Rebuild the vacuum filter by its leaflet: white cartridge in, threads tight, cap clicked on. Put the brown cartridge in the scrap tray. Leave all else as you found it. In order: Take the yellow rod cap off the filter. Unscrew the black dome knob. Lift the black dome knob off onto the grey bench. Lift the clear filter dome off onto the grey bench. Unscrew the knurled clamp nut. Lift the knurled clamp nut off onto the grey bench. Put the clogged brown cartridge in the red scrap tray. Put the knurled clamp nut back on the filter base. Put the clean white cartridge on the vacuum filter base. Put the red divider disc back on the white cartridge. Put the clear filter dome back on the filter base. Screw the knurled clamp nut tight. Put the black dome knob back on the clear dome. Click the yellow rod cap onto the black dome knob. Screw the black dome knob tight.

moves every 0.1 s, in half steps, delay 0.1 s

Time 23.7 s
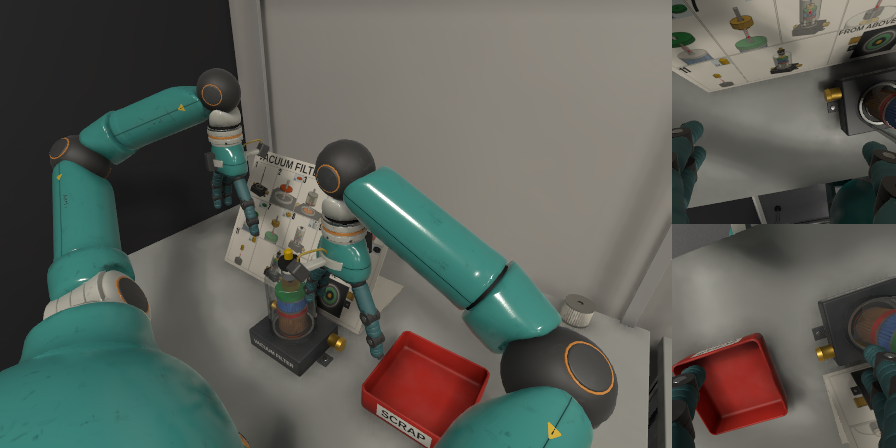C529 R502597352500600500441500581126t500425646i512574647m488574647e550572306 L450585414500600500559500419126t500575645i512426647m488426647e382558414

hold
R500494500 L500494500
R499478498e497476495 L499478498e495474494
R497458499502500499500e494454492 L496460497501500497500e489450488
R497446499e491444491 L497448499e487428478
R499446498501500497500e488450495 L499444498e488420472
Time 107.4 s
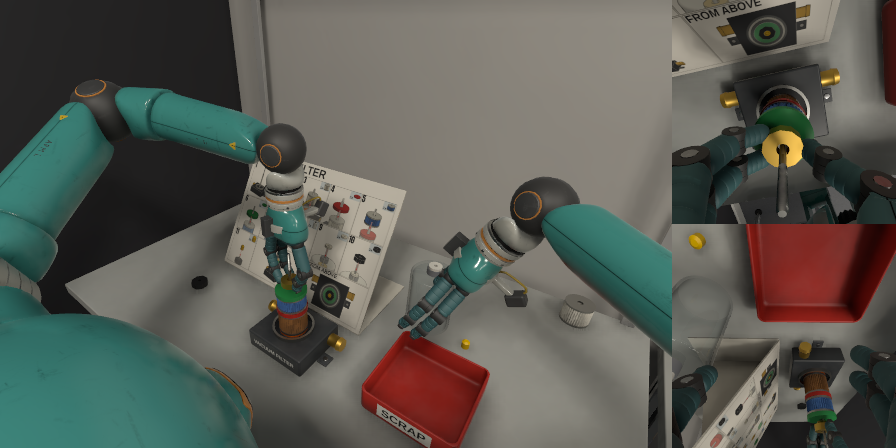C529 R536598361458587527445500417110t500435645i512562647m488563647e581562275 L480599380500600500567500426023t500521645i512480647m488482646e408532399

L503500503500388500500e501478489
L503500503501388502500
L503500503501386502500e501474486
L501500504500386500500i500518493
L501500504500388500500
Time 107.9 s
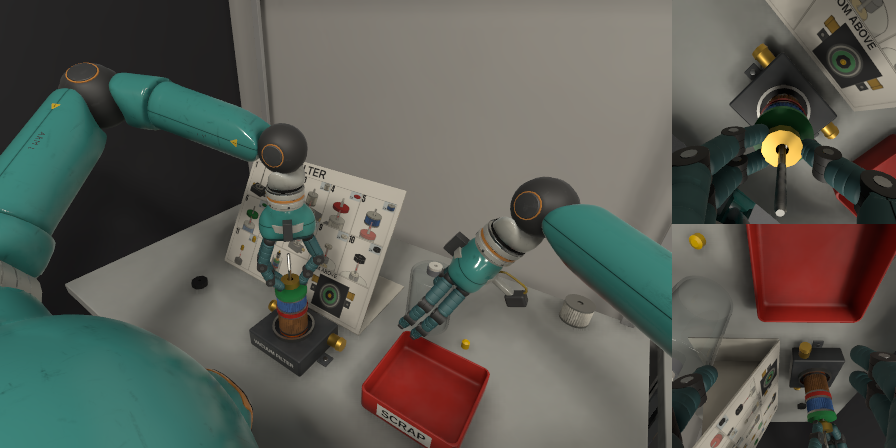C529 R536598361458587527445500417110t500435645i512562647m488563647e581563275 L480598380500600500598500522023t500521645i512480647m488481647e409526396

L500500503501388502500e506472482
L500500503501388502500
L500500503501388502500
L498500501501388502500
L498500501501388502500e505470478
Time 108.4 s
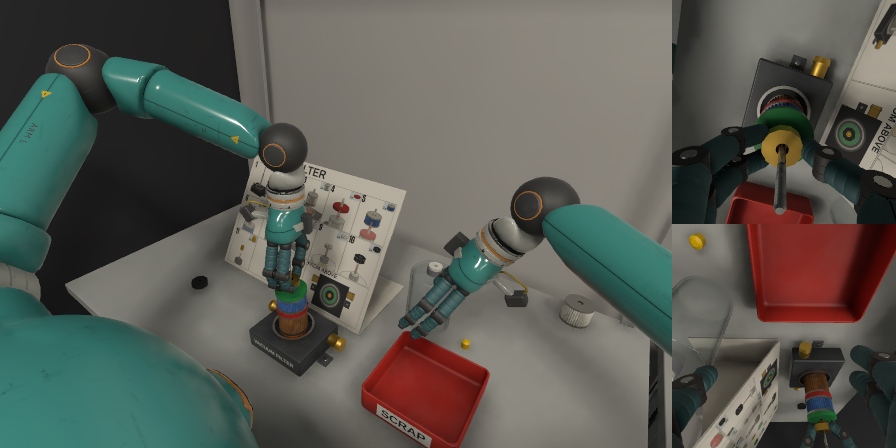C529 R536598361458587528445500417110t500435645i512562647m488563647e581563275 L480598380500600500530500596023t500521645i512480647m488482647e410519392

L498500501501386502500
L498500501501388502500
L497500500501388502500
L497502500501394502500e508470472
L499500498500434500500
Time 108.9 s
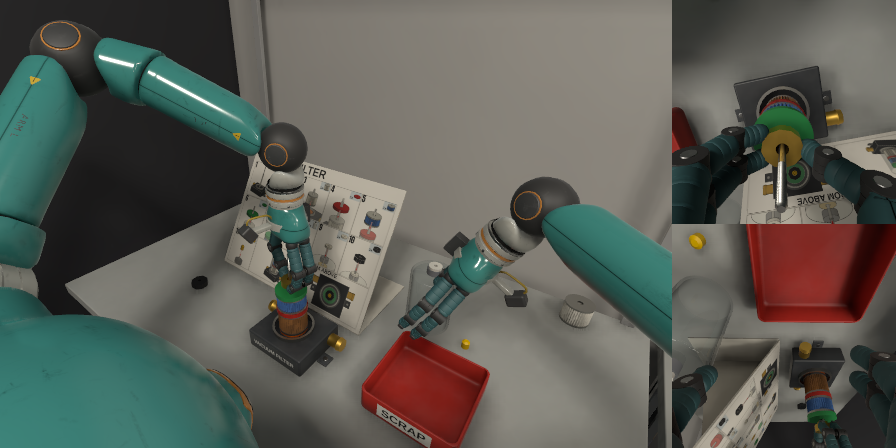C529 R536598361458587527445500417110t500435645i512562647m488563647e581563275 L480598380500600500432500573023t500521645i512480647m488482647e411512386

L500500500500476500500
hold
hold
L500502500501504502500t500484494i500514495m500513495
L500502500500506500500t500494499i500505499m500504499
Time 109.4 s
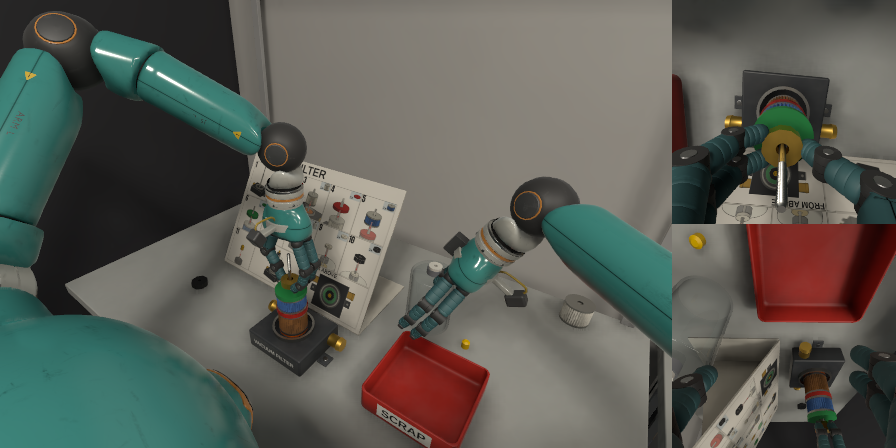C529 R536598361458587527445500417110t500435645i512562647m488563647e581563275 L480598380500600500419500559023t500521645i512480647m488482646e412509384

L500500500500516500500t500501500i500499500m500499500
L500500500500532500500t500502500i500498500m500498500
L500502500500564500500t500503499i500497500m500497500
L500502500500594500500t500504500i500496500m500496500
L501500502499608498500t500506500i500495500m500492500
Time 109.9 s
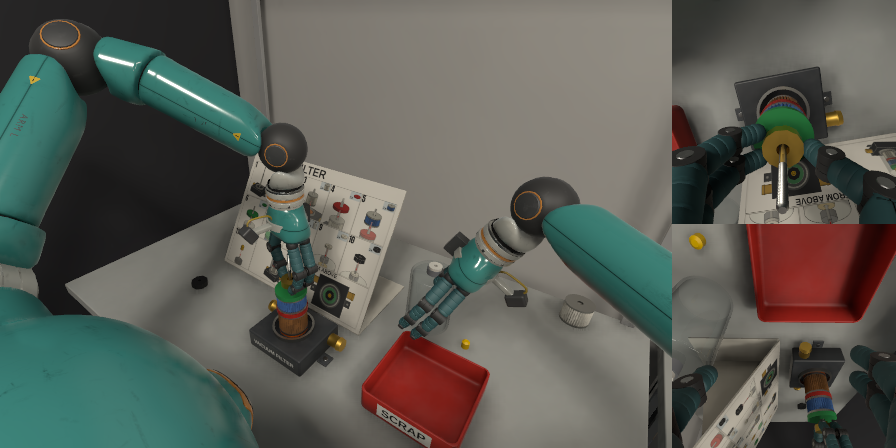C529 R536598361458587527445500417110t500435645i512562647m488563647e581563275 L480598380500600500446500584029t500524645i512477647m488479647e411511386

L501500502499610498500t500504500m500492500e493526522
L501500502499610498500m500496500
L502498499500610500500
L502500499500608500500e496522517
L500500500499608498500
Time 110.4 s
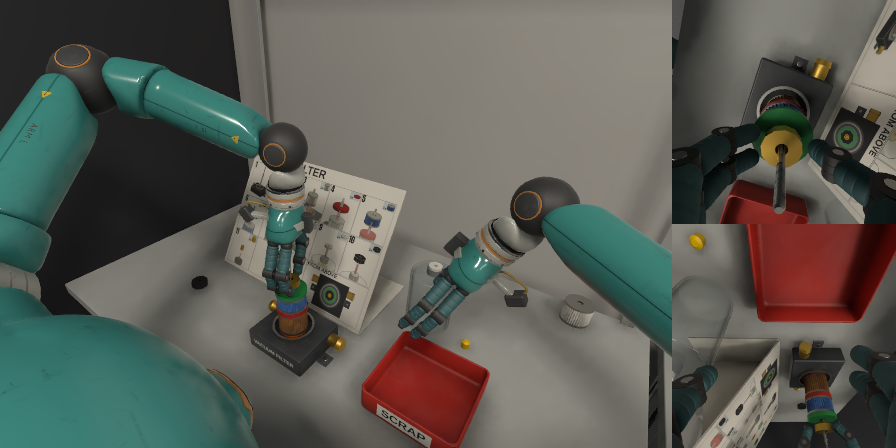C529 R536598361458587528445500417110t500435645i512562647m488563647e581563275 L480598380500600500545500589039t500529645i512472647m488472647e410519392

L500500500499610498500
L502502499499610498500e499524514
L502500499500610500500
L502498499500610500500
L500500500499608498500e498518510
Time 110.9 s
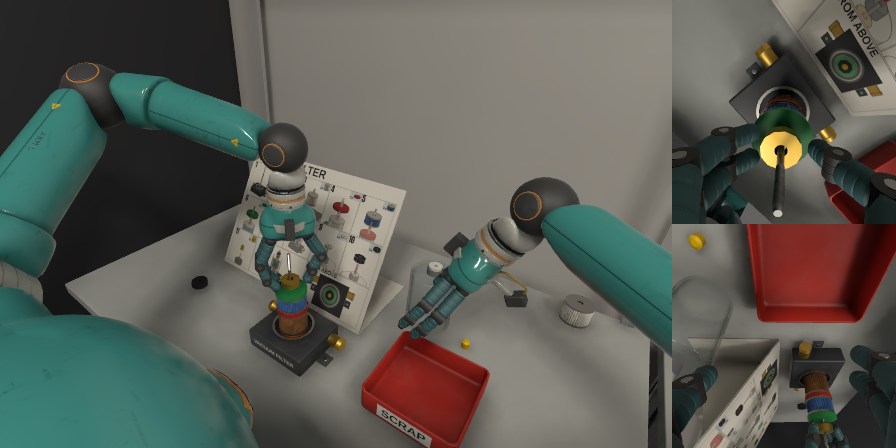C529 R536598361458587527445500417110t500435645i512562647m488563647e581563275 L480598380500600500600500508039t500529645i512472647m488472647e409526396

L500502500499610498500
L499500498499610498500
L499498498499610498500
L499500498499610498500e499518508
L499500498500608500500
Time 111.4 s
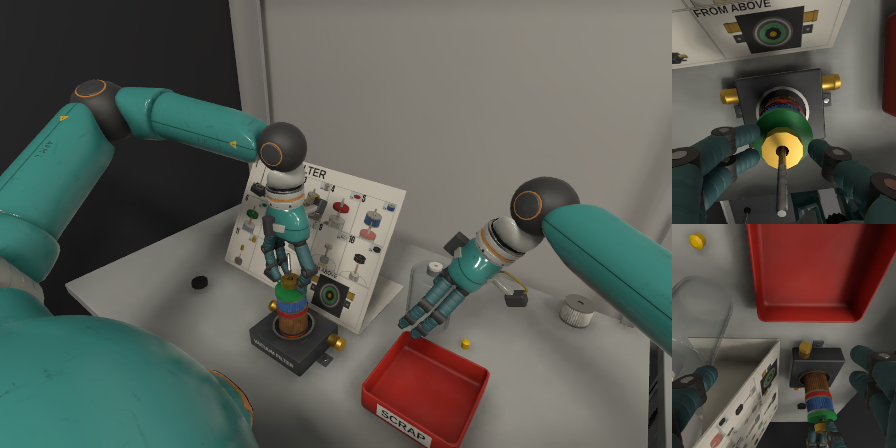C529 R536598361458587528445500417110t500435645i512562647m488563647e581563275 L480598380500600500566500425039t500529645i512472647m488472647e408532399

L499500498502608499500
L498502501499610498500e499520508
L498500501499610498500
L500500500500610500500
L500500500500610500500e502516506
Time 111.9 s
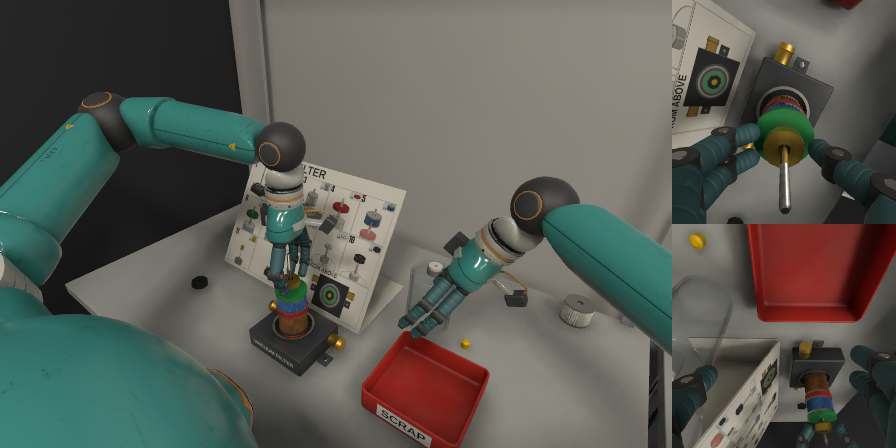C529 R536598361458587528445500417110t500435645i512562647m488563647e581563275 L480598380500600500460500408039t500529645i512472647m488472647e408537402

L498500501500602500500
L498500501500564500500
hold
L500500500500504500500
hold
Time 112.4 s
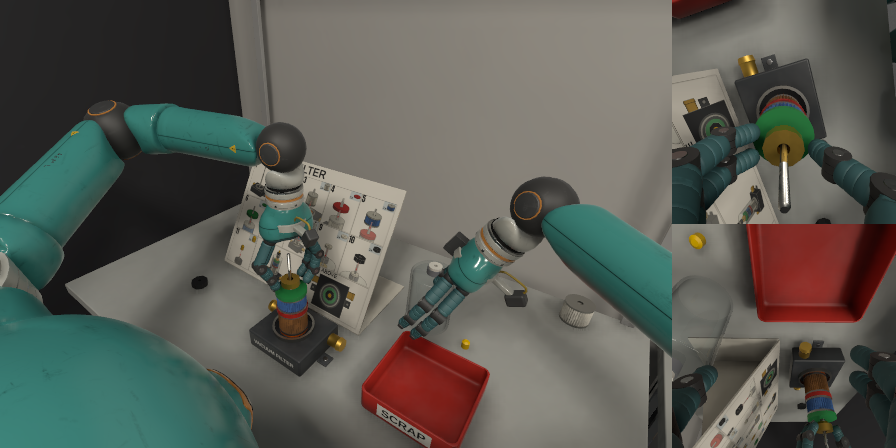C529 R536598361458587527445500417110t500435645i512562647m488563647e581563275 L479598380500600500416500446039t500529645i512472647m488472647e409541403

hold
L500500500500498500500t500496500i500505500m500505500
Li500506500
L500500500500498500500t500495500m500505500
L500500500500498500500t500496500i500506500m500505500
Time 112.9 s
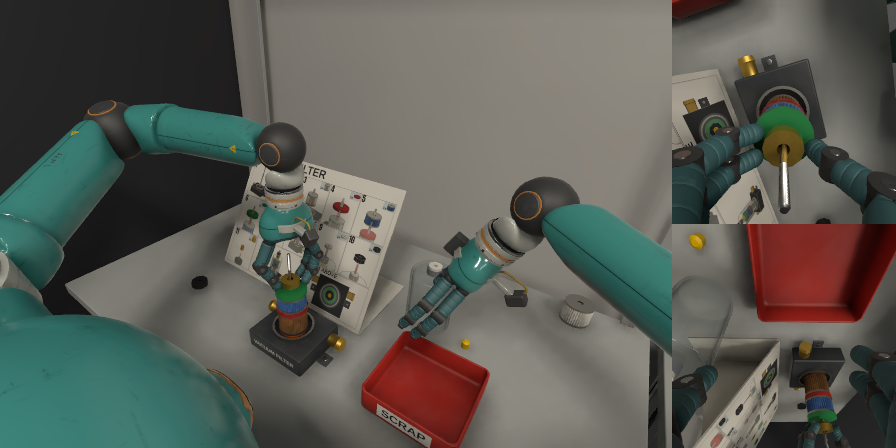C529 R536598361458587527445500417110t500435645i512562647m488563647e581563275 L479598380500600500416500446032t500525645i512476647m488476647e409541403

L500500500500496500500t500496500i500506500m500505500
L500500500500494500500t500495500i500506500m500505500
L500500500500488500500t500497499i500504499m500503499
L500500500500476500500t500489496i500509496m500509497
L502500499500438500500t500481492i500515493m500514494
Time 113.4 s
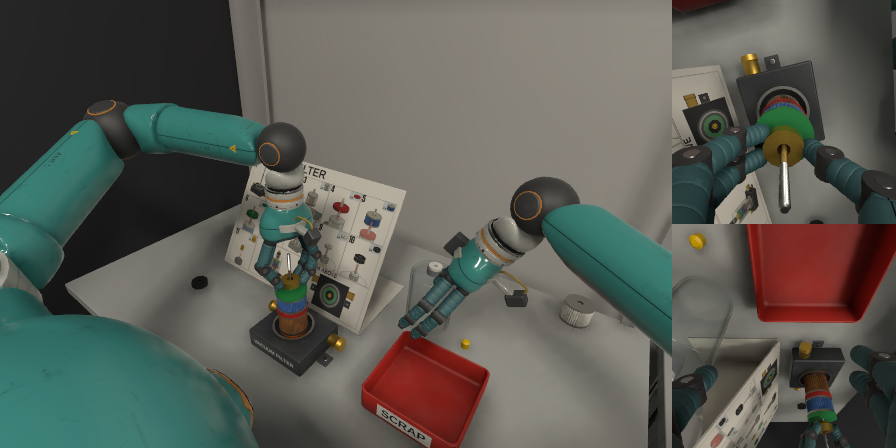C529 R536598361458587527445500417110t500435645i512562647m488563647e581563275 L479598380500600500420500440026t500523646i512480647m488479647e409540403

L502500499500402500500t500479491i500517493m500516494e498482494
L502498499500386500500t500479491
L502498499501382502500e501474492
L503498500501380502500
L503498500500380500500e501476489
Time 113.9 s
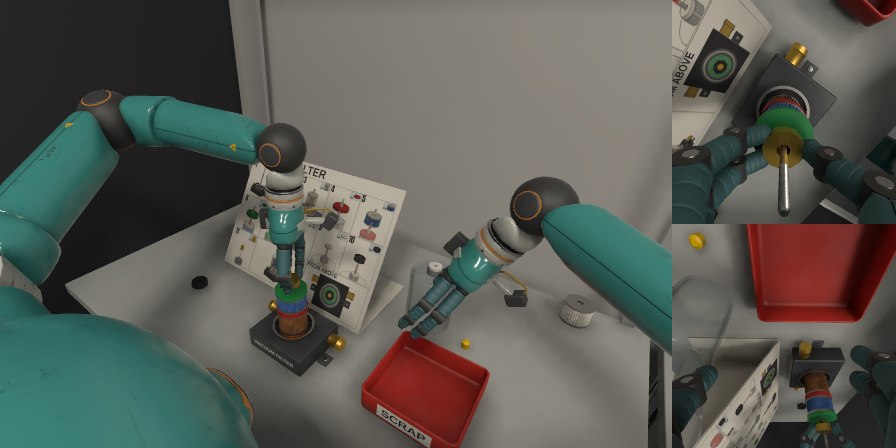C529 R536598361458587528445500417110t500435645i512562647m488563647e581562275 L480598380500600500502500400023t500521645i512482646m488481646e408536401

L503498500500382500500
L503498500500382500500
L503498500501380502500e502474487
L503498500501380502500
L504498502501382502500e501472486
